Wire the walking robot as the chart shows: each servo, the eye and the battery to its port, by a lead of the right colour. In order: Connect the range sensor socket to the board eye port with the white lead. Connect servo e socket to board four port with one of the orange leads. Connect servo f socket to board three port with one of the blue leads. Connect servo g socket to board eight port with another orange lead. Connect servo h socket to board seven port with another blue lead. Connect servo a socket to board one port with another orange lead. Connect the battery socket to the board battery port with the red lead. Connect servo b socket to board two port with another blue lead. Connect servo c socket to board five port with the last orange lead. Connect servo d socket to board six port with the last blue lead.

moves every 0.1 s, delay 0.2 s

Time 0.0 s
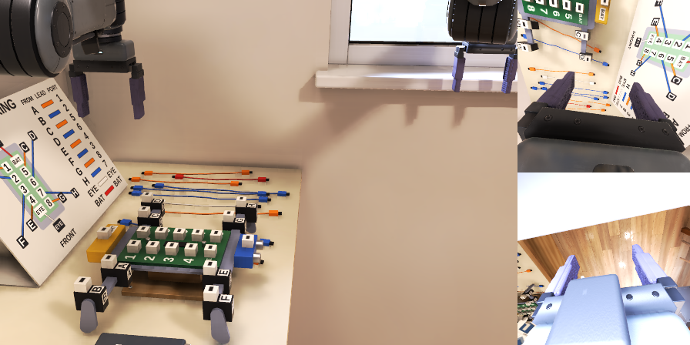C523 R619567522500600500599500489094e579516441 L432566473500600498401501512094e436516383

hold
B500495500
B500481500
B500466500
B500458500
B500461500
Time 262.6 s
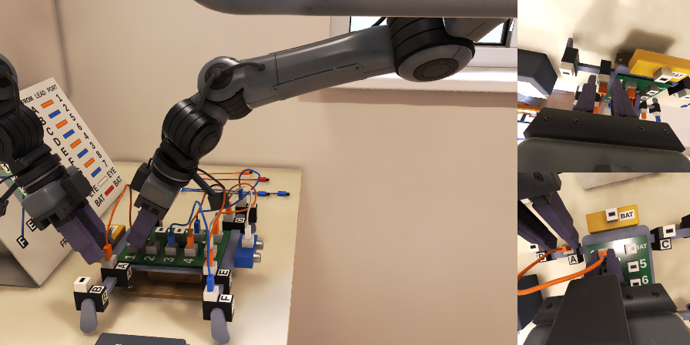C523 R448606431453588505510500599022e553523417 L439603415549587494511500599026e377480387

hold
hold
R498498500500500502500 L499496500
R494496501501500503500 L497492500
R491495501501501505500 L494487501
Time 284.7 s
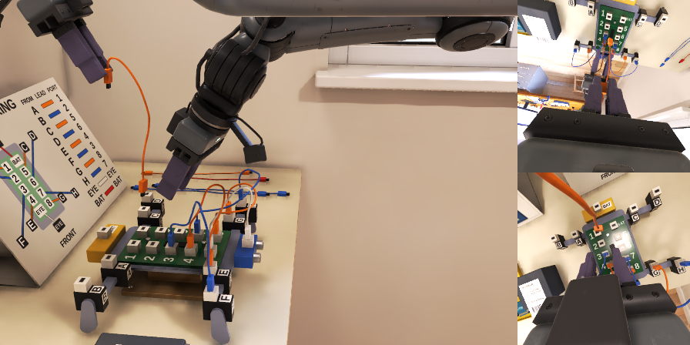C523 R463584430451586514532503595031e572516436 L442539431548588494511500599013e372473371

R483499507500501501496
R488499505
R493499503
hold
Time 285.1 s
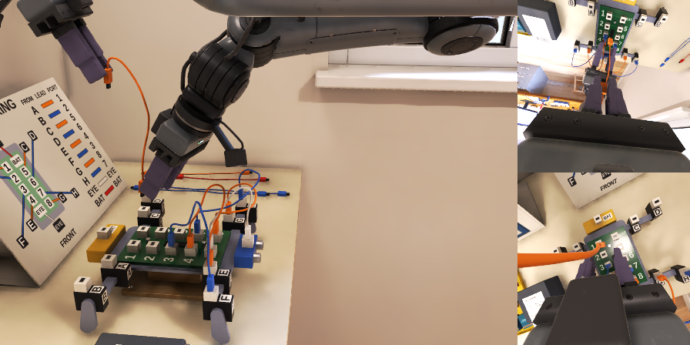C523 R456585433450585515535504594034e567518434 L442539431547588494511500599013e372473371

hold
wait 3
R498501500500500501500
R496501500501500502500
R497501500501500503500
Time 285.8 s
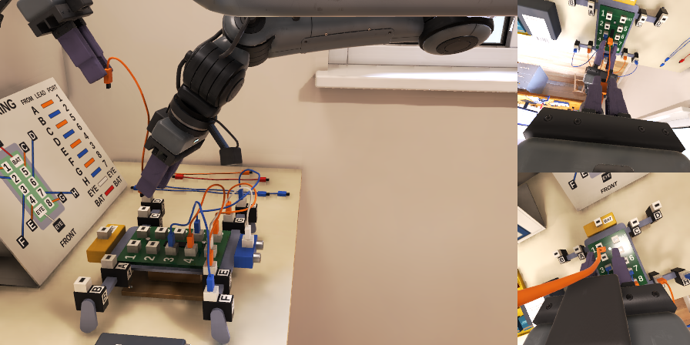C523 R455584433450585515535504594029e565517434 L442539431548588494511500599013e372473371

R497501500501500503500
R498501500501500502500
R498500500501500502500
R499500500
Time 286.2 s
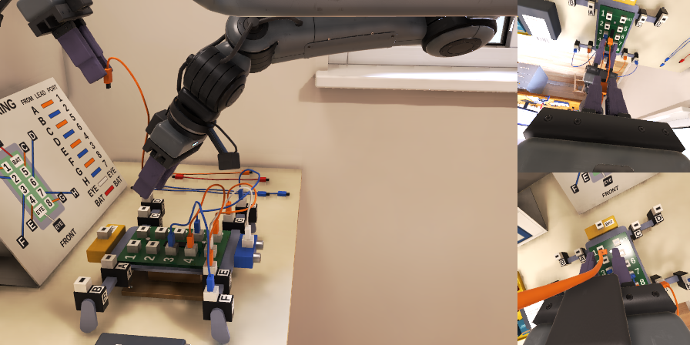C523 R453585433447583516535504594029e566518434 L442539431548588494511500599013e372473371

hold
hold
R500500500500500500471
hold
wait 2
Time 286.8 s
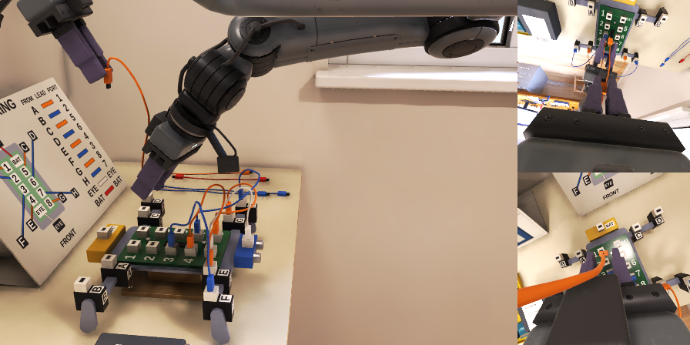C523 R453585433445582517535504594029e567518434 L442539431548588494511500599013e372473371

hold
hold
hold
hold
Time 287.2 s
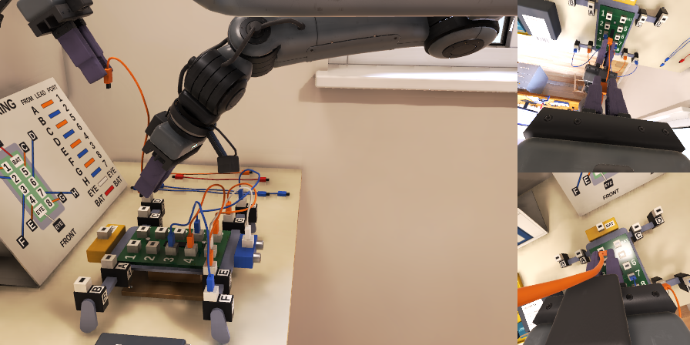C523 R453585433445582517535504594013e567518434 L442539431548588494511500599013e372473371

L499503499
R500501500500499499500 L498507498
R499502499500498499500 L498513496500500499500
R498502499500497499500 L497519494
R498503499500497498500 L495524493500500499500
R498503499500496498500e493494502 L494527493500500499500
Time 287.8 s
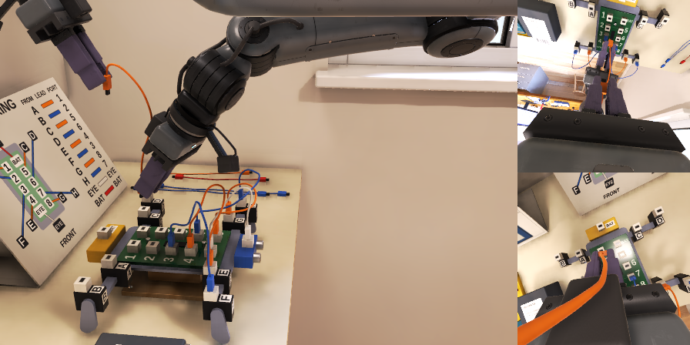C523 R452585433446582516533504594013e566518434 L441542430548588494512500599013e372473370

R497503498500496498500 L495528492500500499500
R497504498500496498500 L496528491500500499500
R497504498500496498500 L497528491500500499500
R497504499500496498500 L498527491
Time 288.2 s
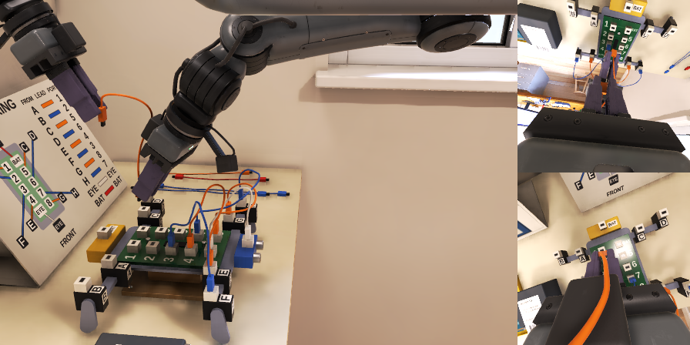C523 R452587433447584513528503596013e564516434 L439554427550587494512501599013e372472368

R497504499500496498500 L499526492
R497504499500496498500 L499527491
R497503498501496498500 L499527491
R497503498501496497500 L500527491
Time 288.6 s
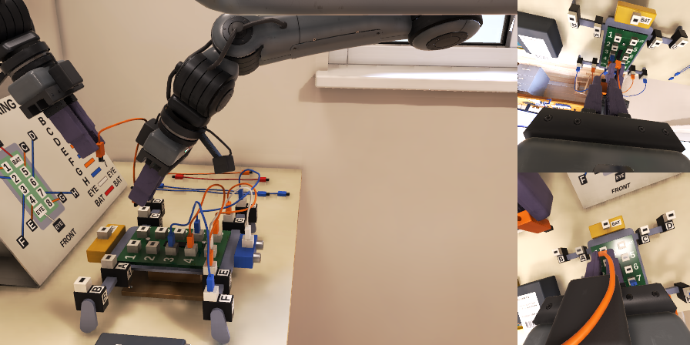C523 R450589432449585510522502598013e561516434 L438566423550586493512501599013e372474368

R497504498500496497500 L500527491
R497504499500496498500 L500527491
R498503499500496499500 L501525491
R499503499500497498500 L502521493
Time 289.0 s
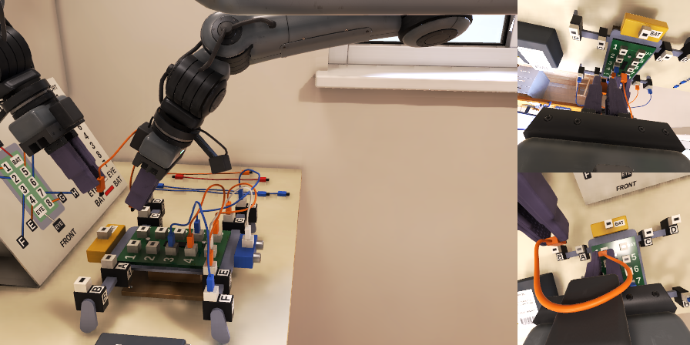C523 R449590431452587507516500599013e557514434 L438578419550586493512501599013e373478368

R499502500500498499500 L501515494
R499501499 L500509497
R500501500
R500500500500500499500
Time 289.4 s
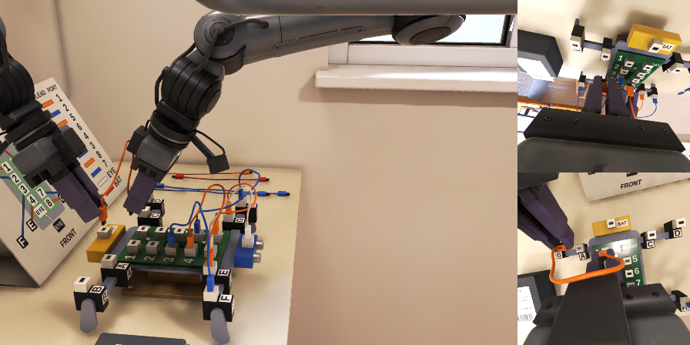C523 R448591431453588505511500599013e555514433 L438588415550586493512501599013e373483369

L500500499
hold
L500500500500500499500
hold
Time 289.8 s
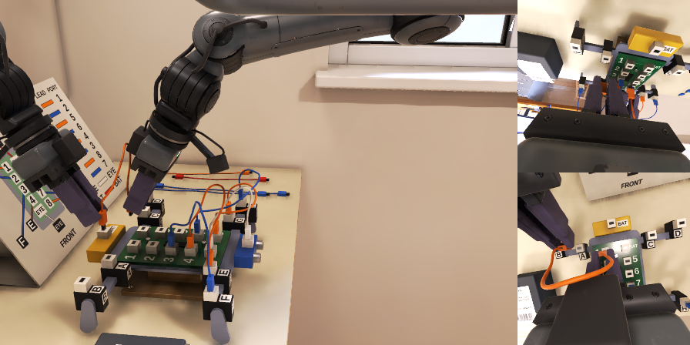C523 R448592431454589505511500599013e554514433 L438589415550586494512500599013e373483369

R499503500 L500502500
R500507500 L501506500
R500510500500499501500 L501510500
R500513500 L501513500
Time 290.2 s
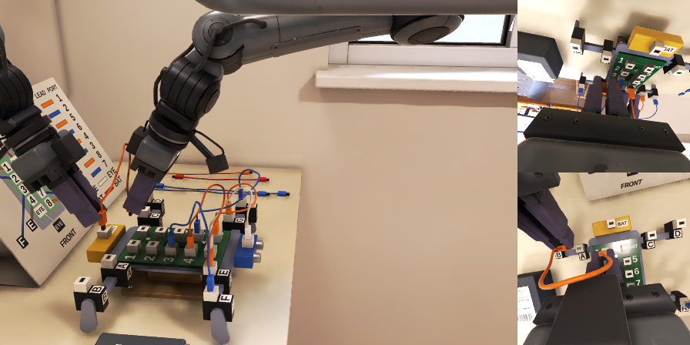C523 R448592431454589505511500599013e554514433 L438589415551586494512500599013e373483369

R500515500 L501515500
R500515500 L500515500
R500513500 L500513500
R500511500 L499510501
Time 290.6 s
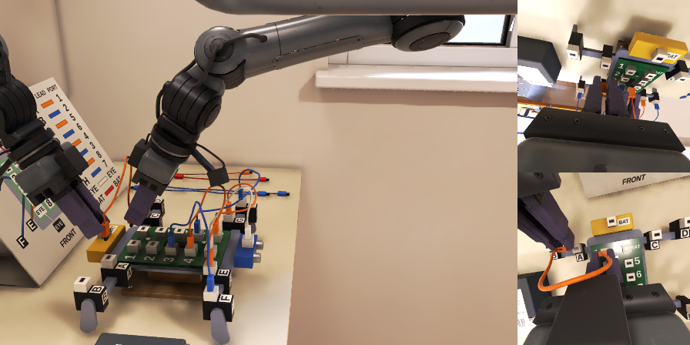C523 R448598431453588505510500599013e554516431 L439594415551586493512500599013e374487370

R500508500 L500507500
R501505500 L500504500
hold
hold
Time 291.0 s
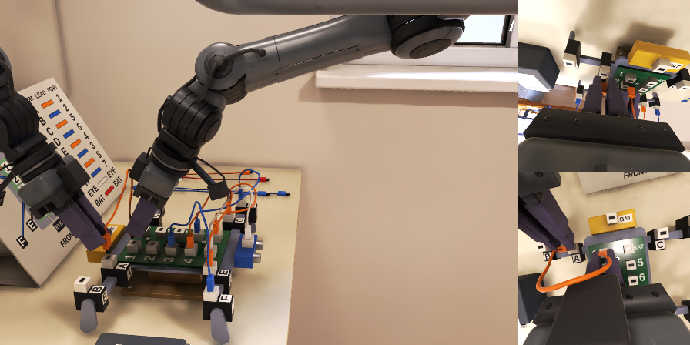C523 R448603431453588505510500599013e553518430 L439599415551586494512500599013e375491370

L500500501
R499501500 L499502500
R499502500 L499503500501500501500
R499503500 L500503500
R500502500 L500503500
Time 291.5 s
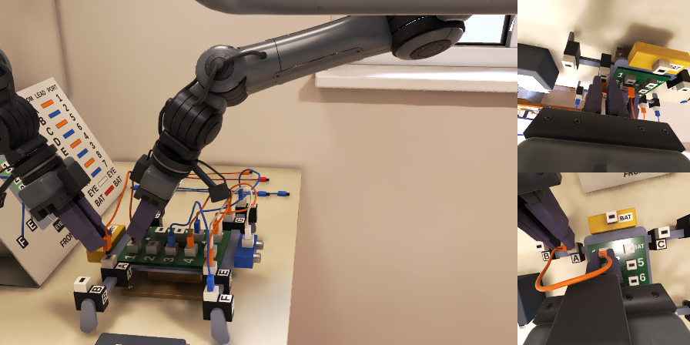C523 R448603431453588505510500599013e553518430 L439600415551586494512500599013e375491371

R500502500 L500503500
R500503500 L501502500e500499503
R500503500 L501502500
R499503500 L501503500
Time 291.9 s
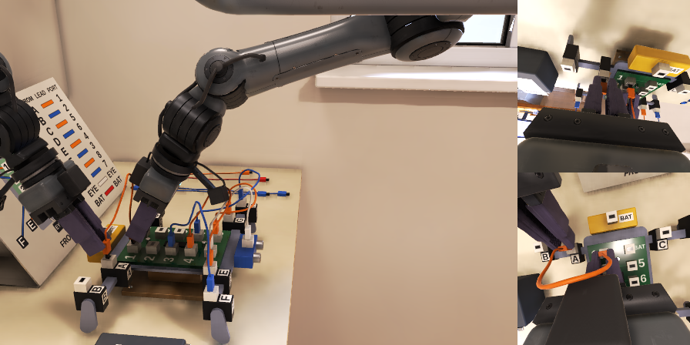C523 R448604431453588505510500599013e553519429 L439601415550586494512500599013e375492371

R500504500 L501504500
R500505500 L501505499
R500506500e497499500 L501507499
R500507499 L501507500
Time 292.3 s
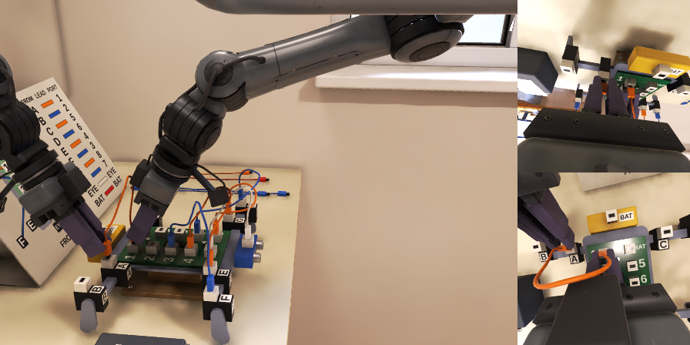C523 R448605431453588505510500599013e553519429 L439602415550586494512500599013e376492371

R500507499 L501506500
R500506499 L501505500
hold
hold
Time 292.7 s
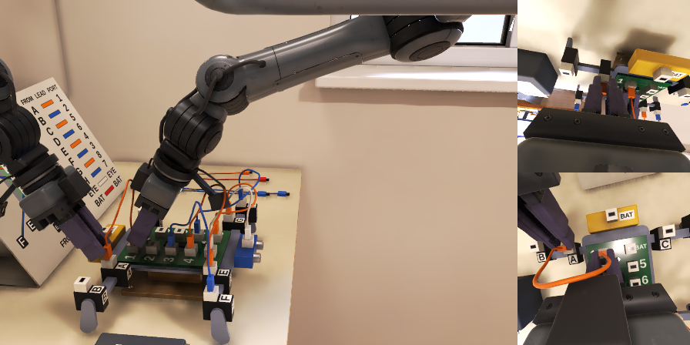C523 R448606431453588505510500599013e553519429 L439603415551586494512500599013e376493372

R500504500 L501503500500499501500
R500502500 L501501500
R499500500 L501500500
L501499500
R499499500
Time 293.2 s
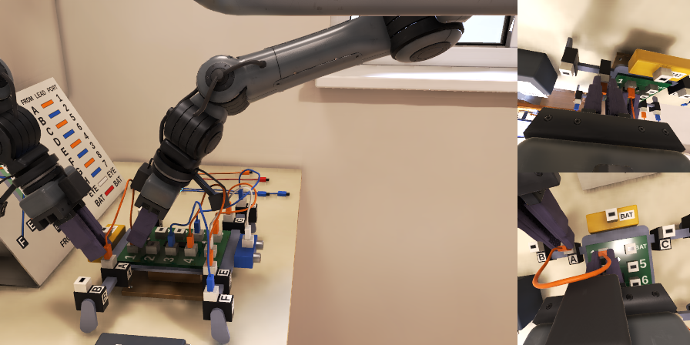C523 R448606431453588505510500599013e553519429 L439603415550586494512500599013e376493372

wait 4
R499498500
hold
hold
hold
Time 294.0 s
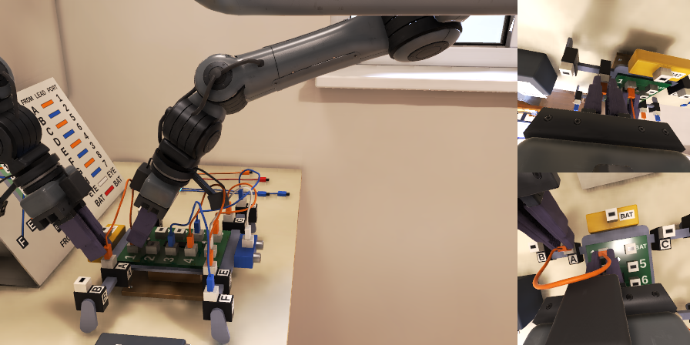C523 R448606431454589505510500599013e552519429 L439603415550587495511500599013e376493372

R499500500 L501500500
R499501500500500501514 L501501500500500499515
R500501500500500501513 L501501500500500499513
hold
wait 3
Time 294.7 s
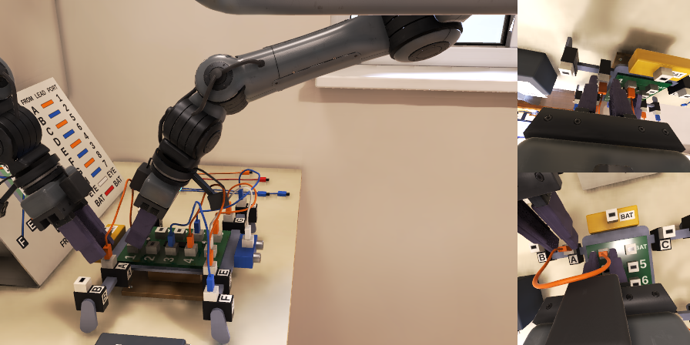C523 R448606431453588505510500599026e552519429 L439603415550586494511500599028e376493372

R500501500
hold
hold
hold
hold
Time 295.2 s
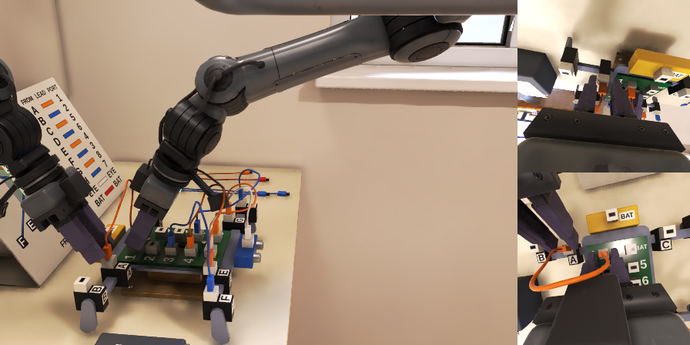C523 R448607431453588505510500599026e552519429 L439603415550586495511500599026e376493372

R499500500 L499498500
R498499500500501500500 L497495500
R495498501 L495492500
R494498501500501500500 L495490501
R494498501 L494488501
R494498501500502500500 L494487501
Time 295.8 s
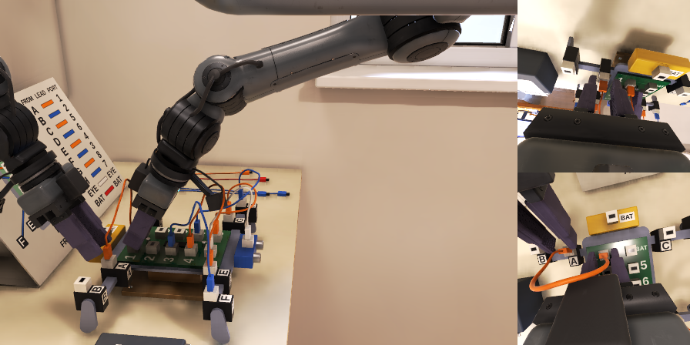C523 R447606431453588505511500599026e551519428 L438601415550586495511500599026e375491371

R495498500 L494488501
R496497500500501500500 L494489501
R499495501 L494488500
R500493500 L494488500
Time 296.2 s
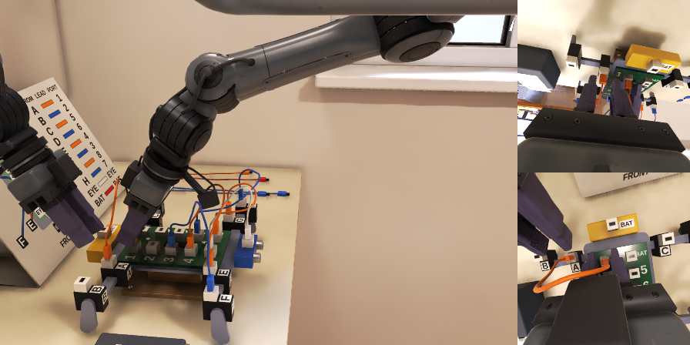C523 R444606431453588506513500599026e549519427 L435596416550586495511500599026e374487370

R501491500 L494488500
R501490500 L494489500
R500492501 L495492500
R500495499 L497495501
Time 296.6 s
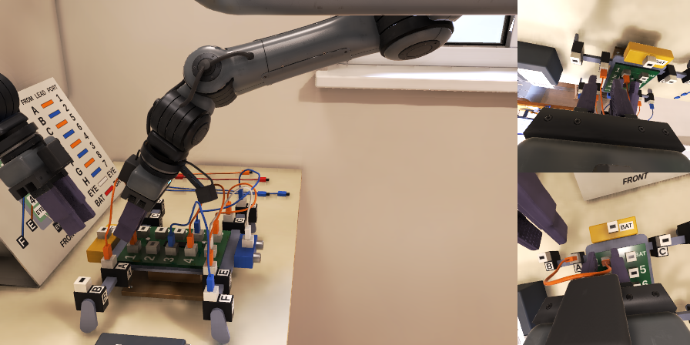C523 R444603431453588506514500599026e549518428 L432591416550586495511500599026e373482368

R500498499 L498497500
hold
L500500500
hold
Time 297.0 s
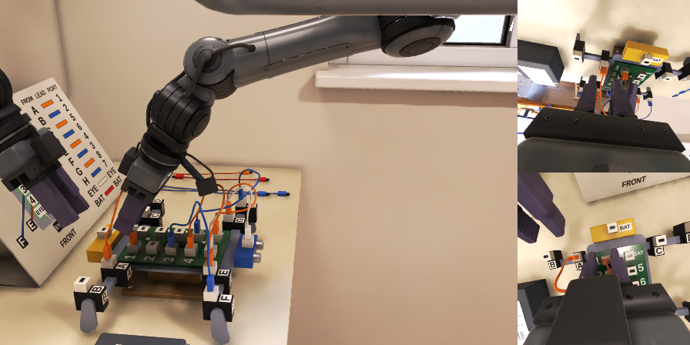C523 R444600431453588506514500599026e550517429 L431588416550586495511500599026e373479368

hold
R502499500 L500500501
R505497499 L500500503
R510493499 L501500505
R514489499 L501500507500499500500
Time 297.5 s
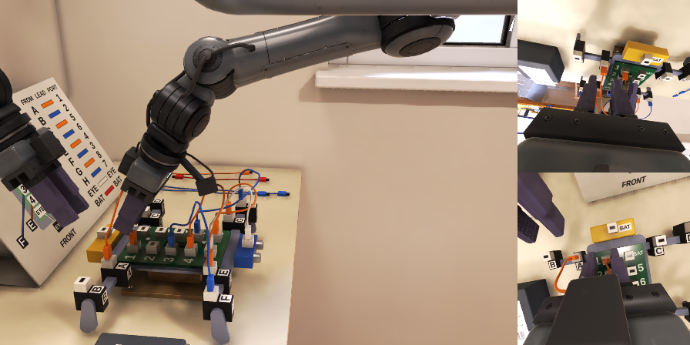C523 R444600431453588506514500599026e550517429 L431588416550586494511500599026e373480368

R515485499e515494510 L500500509
R515482498500500499504 L500499510500499501500
R515481498 L501499510500498501500
R515481498 L501500510
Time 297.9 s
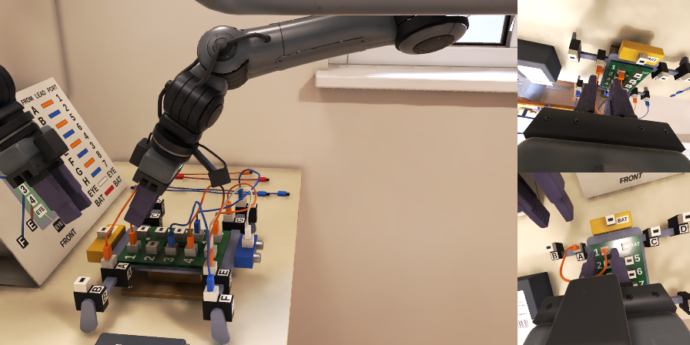C523 R449595430453588506514500599026e556516432 L431588419551586495510500599026e373481369

R516481499 L501499510500499500500
R516480501 L502499511500499500500
R517479503 L502499510500499500500
R518480503e517490509 L501499509500498500500
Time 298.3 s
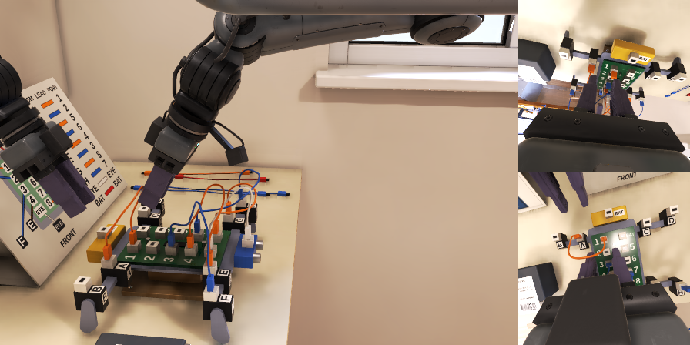C523 R456587430454588507514500599030e563514436 L431588423550587496508500600026e374484370

R518482504 L501500510
R518484505 L501500511500499501500
R519489505 L502500511500499501500
R519493505 L501500509
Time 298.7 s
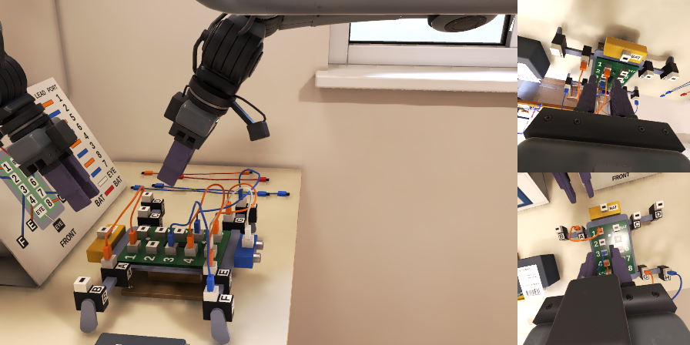C523 R464578431454588507514500599030e570510440 L432587428550587497506500600026e374486372

R519497505500498501500 L502501509500499500500
R520498506500497501500 L502500510500498500500
R521499507500497500500 L502500509
R520500508500496501500 L502500509500499501500
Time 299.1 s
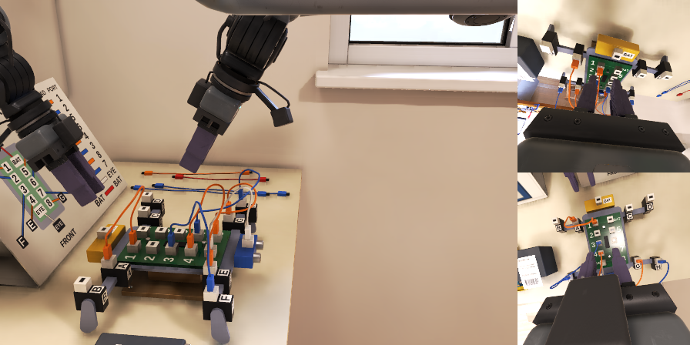C523 R473574433453588506513500599030e579508441 L433587432549587498505500600026e375489374

R520501510499496501500 L502501509500498501500
R521501511499497500504e522494501 L503501510
R520501512500497500500 L503500510500499500500
R520500512500496501500 L502500510500499500500
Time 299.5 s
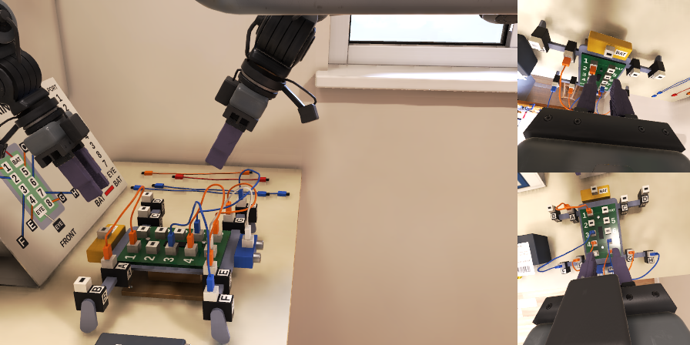C523 R482574437452588503507500600030e590507441 L434588436549587499502500600026e376491376

R520499513500496501500 L502500509500499500500
R521500515500496500500 L503500509500498500500
R520500515500497500500 L503500509
R518500513500498501500 L502500508
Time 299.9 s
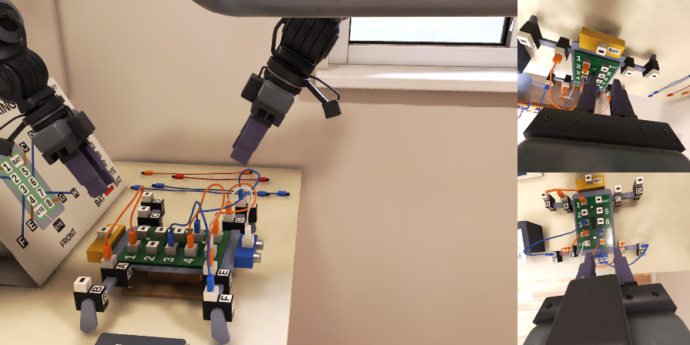C523 R491574442451587501502500600034e599505440 L435588440549587500500500600026e377494379

R513500508500498501500 L502500506
R508500505500499500503 L501500503500499501500
hold
R501500500 L499500500500500500500
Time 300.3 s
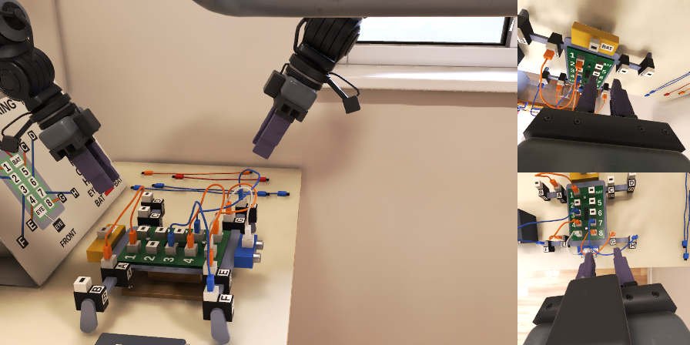C523 R498574448450587499498500600034e606503439 L436588444549587500499500600026e378496381

hold
R500500500500500500495
hold
hold
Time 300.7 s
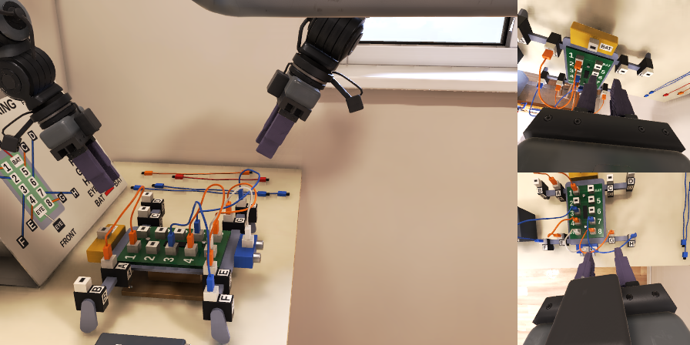C523 R499574448451587499498500600037e607503439 L436588444548588501498500600026e378496381

R500500500500500500505 B503500499
B513499495
B527497489
B540495483
B550494479
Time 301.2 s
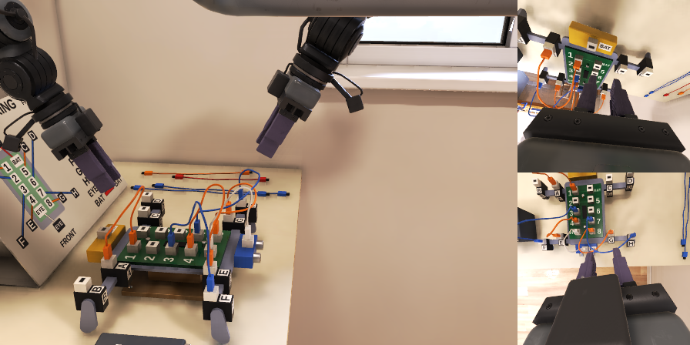C523 R500574450451587499498501600032e608503440 L436588446548588500499501600026e379496384

B556494477
B559494476
B558494476
B554494478
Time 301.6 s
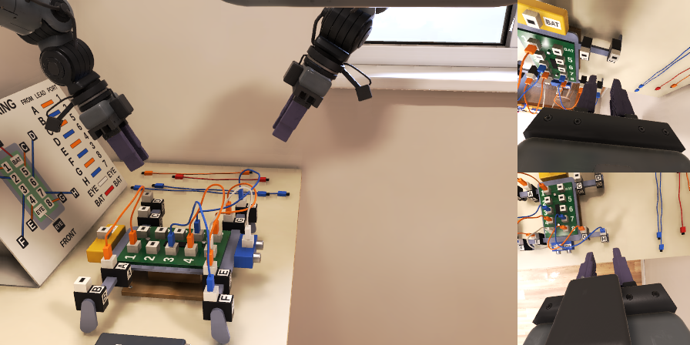C523 R508574472451587502504500600032e615503456 L444588472548588497505500600026e383496413

B546495481
B535496486
B522497491
hold
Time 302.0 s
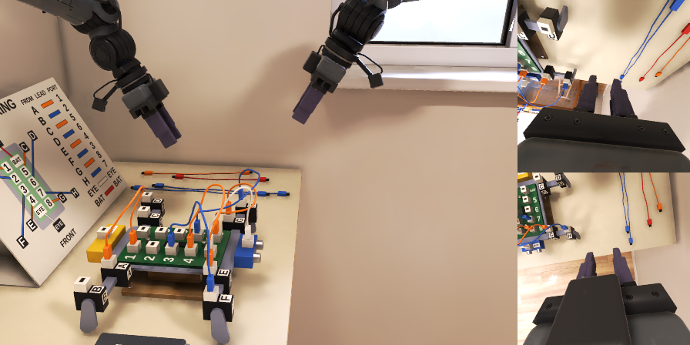C523 R518574497451587505511500599032e624503473 L455588502548588494512500599026e389496446

hold
hold
hold
hold
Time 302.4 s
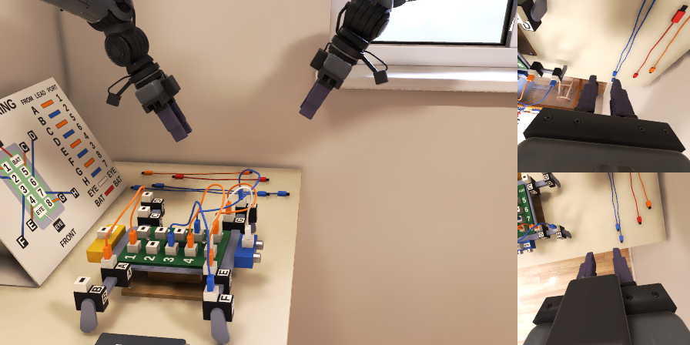C523 R521574502451587506513500599032e626503477 L458588508548588493514500599026e392496454

hold
hold
R500501500 L500501501500500501500
R500502501 L500503502500500503500
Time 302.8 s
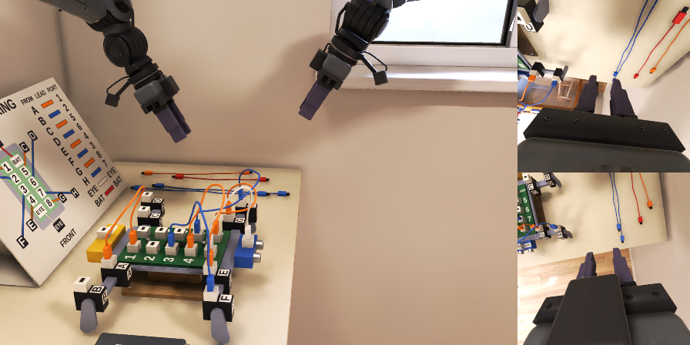C523 R521574502451587506513500599032e626503477 L458588507548588493513500599026e391496454

R501503501 L500507504501500505500
R501504501 L500510506501500507500
R501506501 L500512508501500510500
R500507501 L499512508502500511500
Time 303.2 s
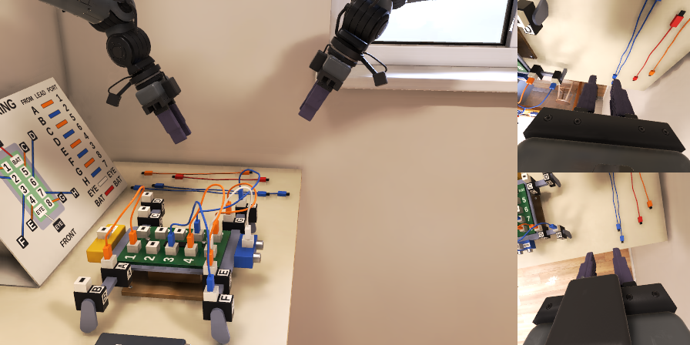C523 R521575502451587506513500599032e626503477 L458589509544590494513500599026e392497455

R500507501 L499512508502500511500
R499507501 L498512508501499512500
R500507501 L498511508501499512500
R500507501 L498510506502500512500
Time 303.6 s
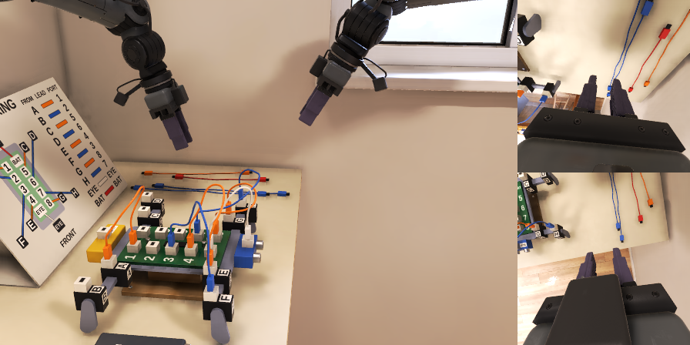C523 R521577503451587506513500599032e626505476 L457595512530595496513500599026e396502460

R500508501 L498509504502500511500
R500508501 L498508505501500511500
R500507501 L496508504501500512500
R500507502 L497507505502500512500
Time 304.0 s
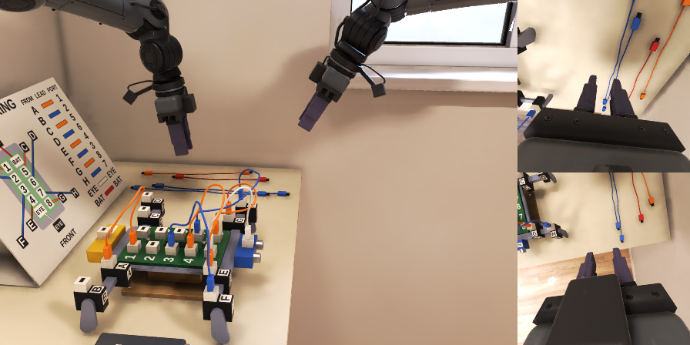C523 R521581503451587506513500599032e625506476 L456599515513599498513500599026e401506465

R500507501 L496507504501500511500
R500507501 L496507504501500511500e514503515
R500506501 L496506504502500512500e514499517
R500506501 L497505504502500512503e515498518
